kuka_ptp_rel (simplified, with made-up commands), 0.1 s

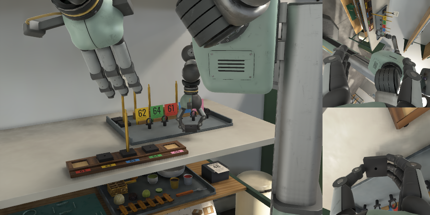R joints 84 95 -119 121 -58 -17 97, 278 -465 57, 1 0 -100, 97 23 1, 46, tips 0 -33 144, 23 31 146, 0 30 146, -23 30 147. L joints 55 143 -61 129 -40 85 -131, 205 365 478, 11 -87 -47, 24 -44 87, 126, tips 0 76 145, 23 -74 147, 0 -74 147, -23 -74 147. Torso joints 875. Base. Camera -37 876 527, 30 -91 -27, -95 -31 -3

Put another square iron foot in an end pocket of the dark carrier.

R: PTP_REL {A1 -0.21, A2 -0.84, A3 0.08, A4 0.63, A5 -0.11, A6 -0.47, A7 -0.27}
R: GRIP(31.0)
